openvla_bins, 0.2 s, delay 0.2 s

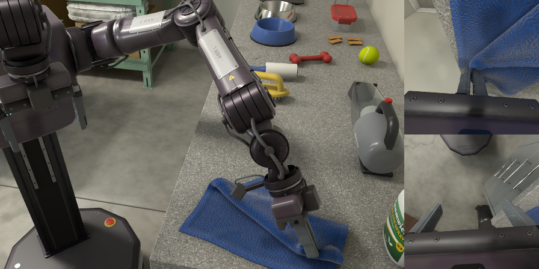R -280 -4 679, -1 79 62, 83 -34 44, 110. L 200 209 678, 40 91 12, 36 -28 89, 4. Camera 1527, 1 -79 -62

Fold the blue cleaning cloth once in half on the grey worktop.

128 128 128 128 128 128 255 128 128 129 128 128 128 0
